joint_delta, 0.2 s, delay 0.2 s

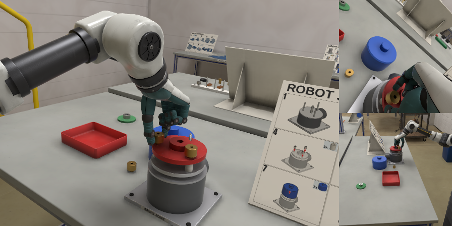R joints 28 62 82 66 -76 -12, 495 -583 153, 0 -1 -100, 100 7 0, 18, tips 15 23 124, 15 70 125, 6 43 74, -10 41 65, -22 40 59. Torso joints 335. Base. Camera 79 -900 387, 77 54 -33, 60 -80 8

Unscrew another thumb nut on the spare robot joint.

R449499571374517744501t500500500i500499500m500500500r500500500l500500500 B500500500
